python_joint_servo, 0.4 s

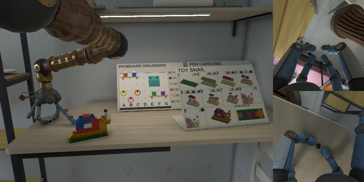R joints 10 80 -102 88 80 -78 90, 633 116 0, 0 0 -100, 98 -18 0, 28, tips 0 -24 163, 144 0 159, 0 24 163, -146 0 157. L joints 95 91 -70 140 -74 102 -43, 386 428 295, 0 0 -100, 0 -100 0, 30, tips 0 25 178, 25 0 178, 0 -25 178, -25 0 178. Torso joints 385. Camera -227 -487 374, 96 17 -23, 17 -99 -2
right.servo_j([0.172, 1.401, -1.780, 1.535, 1.405, -1.355, 1.575])
right.gripper.move(0.028)
right.move_thumb(0.000, -0.024, 0.163)
right.move_index(0.144, 0.000, 0.159)
right.move_middle(0.000, 0.024, 0.163)
right.move_ring(-0.146, 0.000, 0.157)
left.servo_j([1.663, 1.580, -1.220, 2.450, -1.298, 1.784, -0.758])
left.gripper.move(0.030)
left.move_thumb(0.000, 0.025, 0.178)
left.move_index(0.025, 0.000, 0.178)
left.move_middle(0.000, -0.025, 0.178)
left.move_ring(-0.025, 0.000, 0.178)
torso.move(0.385)

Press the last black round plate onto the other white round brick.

right.servo_j([0.174, 1.400, -1.781, 1.537, 1.403, -1.354, 1.575])
right.gripper.move(0.019)
right.move_thumb(0.000, -0.019, 0.162)
right.move_index(0.147, 0.000, 0.157)
right.move_middle(0.000, 0.020, 0.162)
right.move_ring(-0.146, 0.000, 0.158)
left.move_ring(-0.025, 0.000, 0.179)
